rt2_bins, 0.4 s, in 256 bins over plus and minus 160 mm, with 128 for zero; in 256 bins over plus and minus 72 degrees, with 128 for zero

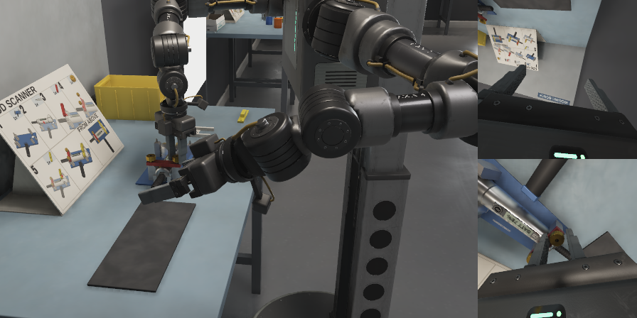R 429 20 78, 0 0 -100, -71 70 0, 32. L 395 530 271, 77 -44 -46, 50 87 0, 110. Base. Camera 312 1264 647, -3 -91 -42, -100 4 -1

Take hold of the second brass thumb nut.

0 129 129 128 128 128 214 180 128 128 128 128 128 128 0 128 128 128
